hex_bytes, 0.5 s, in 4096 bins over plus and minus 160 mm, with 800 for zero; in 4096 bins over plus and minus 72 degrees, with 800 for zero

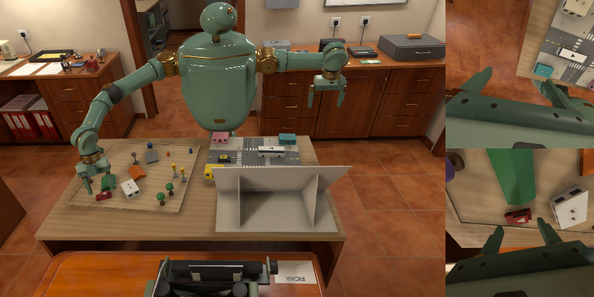R -512 758 758, 9 95 -30, 96 -1 29, 70. L 405 570 1031, 0 100 0, -100 0 2, 110. Base. Camera 812, -3 61 79, 100 4 0

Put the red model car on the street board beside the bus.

80E7FB8618008008005CD800800800800800800000800800800
